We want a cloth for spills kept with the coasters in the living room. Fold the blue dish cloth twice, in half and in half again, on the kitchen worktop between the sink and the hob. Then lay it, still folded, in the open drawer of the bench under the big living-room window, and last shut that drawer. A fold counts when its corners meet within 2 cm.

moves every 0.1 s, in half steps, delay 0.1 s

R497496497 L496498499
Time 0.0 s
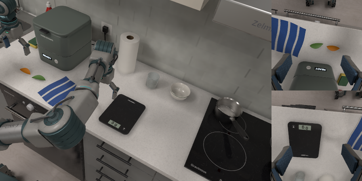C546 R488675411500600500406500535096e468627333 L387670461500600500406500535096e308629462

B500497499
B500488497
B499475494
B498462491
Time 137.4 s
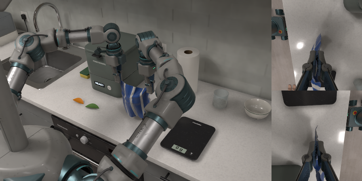C534 R506668488503600497443499418002e522618411 L472667512502600499557500582002e392613494

R505504506496500502500 L505504506495500504500
R511508513495500504500 L509508514494500505500
R514510515494502505500 L512510518494500505500
R513510517492502504500 L512510518494500505500
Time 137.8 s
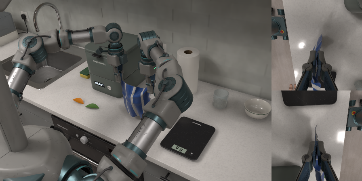C534 R508669490500600494443495418002e520621415 L473668514499600495557504582002e397617494

R512510514492500504500 L511508515494500505500
R512510514494500505500 L510510517494500505500
R512510514494500505500 L511510515494500505500
R511508513492500504500 L509508511495500504500
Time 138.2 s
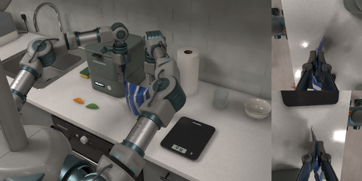C534 R511672494496599488443488419002e515626421 L476671519495599489557512581002e405622494

R507504507 L504504508496500502500
L500500503
R498498496500500500500
hold
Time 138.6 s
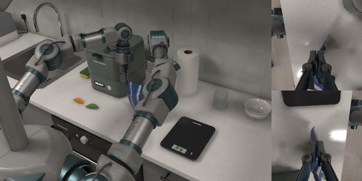C534 R512673497495599485444485419002e512628424 L477672521493599487557515581002e408623493

hold
R499498494
hold
hold
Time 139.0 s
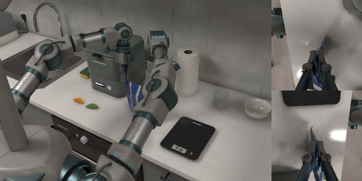C534 R512673497495599485444484419002e512628424 L477672521493599487557515581002e408623493

hold
hold
hold
R497498493 L496498495
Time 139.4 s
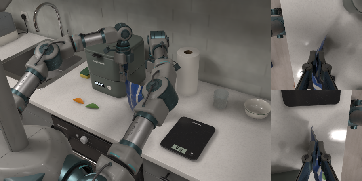C534 R512673497494599485444485419002e512628424 L477672521493599487557515581002e408623493

R492504487 L492504487e497498500
R486512475e519492484 L484512478
R478516462 L476514465
R471514455503500500500 L468516455
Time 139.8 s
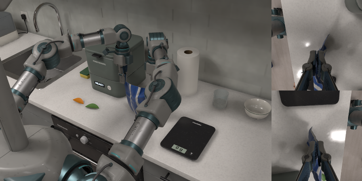C534 R510675493495599485444485419002e517625419 L475675518493599487557514581002e402621495

R468514452 L466514451501500498500
R468512452503500500500 L466512451502500497500e457486508
R468512452504500498500 L468512452504500498500
R468516452506500495500 L467516454505500496500
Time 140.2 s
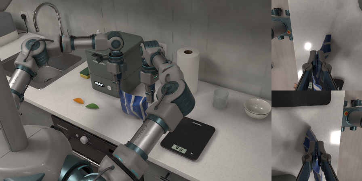C534 R504679484496599488444488418002e525623411 L468678508495599489557511581002e391618497

R469520453510502493500e523490468 L468520455511500491500
R472524457517502490500e521484464 L470524456517500487500
R472528460519500487500 L470528459519500487500
R474530461519500487500 L474532461519500487500
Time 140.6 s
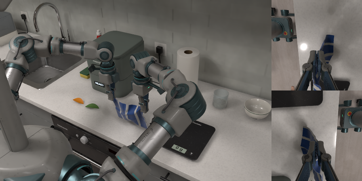C534 R497685474503600498443500418002e530619402 L462684499502600500557499582002e380615498

R476534465518500488500 L477534464517500487500
R477538466515500489500 L476538465514500491500e483496500
R479542468514500491500 L476540468514500491500e491496499
R479538470513500492500 L479540470511500491500e496500499
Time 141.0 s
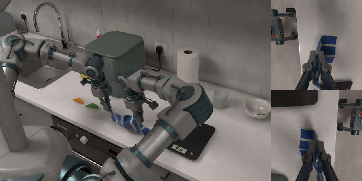C534 R492693467512599511444516419002e532618399 L456693491511599513556484581002e375613497

R483532476510500493500 L483532476510500493500
R488522482506500495500 L488522482508500496500
R494510488504500498500 L493510490504500498500
hold
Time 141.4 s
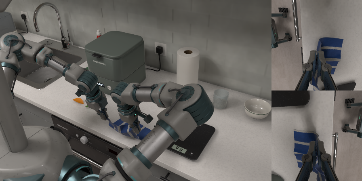C534 R489700462517597517445524420002e532619399 L453699487515597519555475580002e375614497

hold
hold
hold
R504500505495500504500 L505500506495500504500
R511502513486502509500 L513502517486502509500
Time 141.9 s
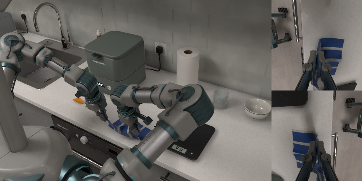C534 R489700462516597517444523420002e532620399 L453699487515597519555476580002e375614497

R516506522479504515500 L520504527479504515500
R522508528474504519500 L525506533477504518500
R520510527473504520500e494536533 L527508534474502519500
R518510523473504520500e490534535 L525508533474502519500
